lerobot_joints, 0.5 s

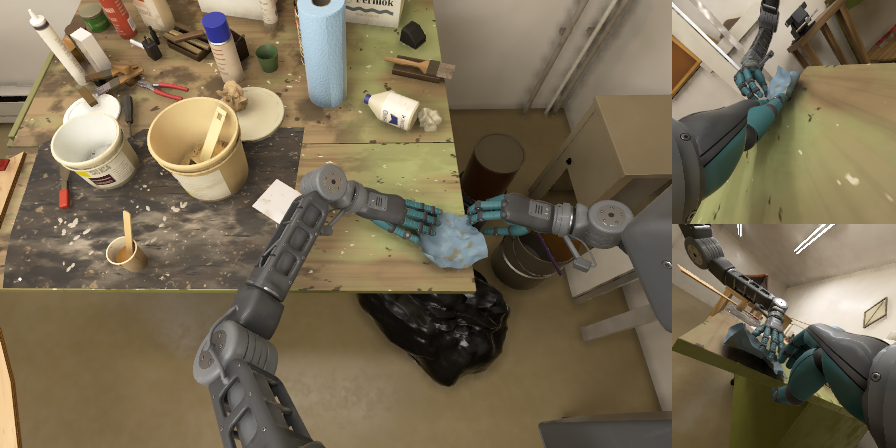R joints 32 60 -60 108 142 -21 -89, 490 -114 822, 27 56 -78, 33 71 62, 40, tips 15 19 124, 24 74 125, 6 74 125, -10 40 66. L joints 43 28 -50 76 99 -73 -84, 530 59 774, 4 -30 -95, 29 92 -27, 18, tips 55 -104 74, 28 -132 108, 4 -141 113, -17 -145 98. Torso joints 358. Base. Camera 145 215 1587, 46 -3 -89, -13 -99 -4
{"right_j1.pos": 32.4, "right_j2.pos": 60.5, "right_j3.pos": -60.0, "right_j4.pos": 107.6, "right_j5.pos": 141.9, "right_j6.pos": -20.5, "right_j7.pos": -88.6, "right_grip.pos": 41, "right_thumb_x.pos": 15.0, "right_thumb_y.pos": 19.5, "right_thumb_z.pos": 124.2, "right_index_x.pos": 23.7, "right_index_y.pos": 74.2, "right_index_z.pos": 125.1, "right_middle_x.pos": 6.1, "right_middle_y.pos": 74.0, "right_middle_z.pos": 125.0, "right_ring_x.pos": -10.0, "right_ring_y.pos": 40.1, "right_ring_z.pos": 65.9, "left_j1.pos": 43.1, "left_j2.pos": 27.8, "left_j3.pos": -49.7, "left_j4.pos": 75.9, "left_j5.pos": 98.6, "left_j6.pos": -72.9, "left_j7.pos": -83.9, "left_grip.pos": 18, "left_thumb_x.pos": 55.3, "left_thumb_y.pos": -104.0, "left_thumb_z.pos": 74.2, "left_index_x.pos": 28.0, "left_index_y.pos": -132.0, "left_index_z.pos": 107.8, "left_middle_x.pos": 3.7, "left_middle_y.pos": -141.3, "left_middle_z.pos": 113.4, "left_ring_x.pos": -17.4, "left_ring_y.pos": -145.3, "left_ring_z.pos": 97.6, "t1.pos": 357.9, "forward.pos": 0.0, "left.pos": 0.0, "turn_left.pos": 0.0}

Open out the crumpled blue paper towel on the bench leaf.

{"right_j1.pos": 34.5, "right_j2.pos": 58.5, "right_j3.pos": -62.2, "right_j4.pos": 106.7, "right_j5.pos": 140.1, "right_j6.pos": -19.3, "right_j7.pos": -86.8, "right_grip.pos": 25, "right_thumb_x.pos": 15.1, "right_thumb_y.pos": 27.3, "right_thumb_z.pos": 124.2, "right_index_x.pos": 23.7, "right_index_y.pos": 66.0, "right_index_z.pos": 125.1, "right_middle_x.pos": 6.1, "right_middle_y.pos": 65.9, "right_middle_z.pos": 125.0, "right_ring_x.pos": -10.0, "right_ring_y.pos": 40.1, "right_ring_z.pos": 66.0, "left_j1.pos": 43.5, "left_j2.pos": 27.9, "left_j3.pos": -51.3, "left_j4.pos": 76.5, "left_j5.pos": 95.9, "left_j6.pos": -72.4, "left_j7.pos": -82.2, "left_grip.pos": 8, "left_thumb_x.pos": 55.1, "left_thumb_y.pos": -104.1, "left_thumb_z.pos": 74.2, "left_index_x.pos": 27.3, "left_index_y.pos": -131.2, "left_index_z.pos": 108.7, "left_middle_x.pos": 3.2, "left_middle_y.pos": -139.9, "left_middle_z.pos": 115.3, "left_ring_x.pos": -17.4, "left_ring_y.pos": -145.3, "left_ring_z.pos": 97.7, "t1.pos": 356.6, "forward.pos": -0.1, "left.pos": 0.1, "turn_left.pos": 0.0}
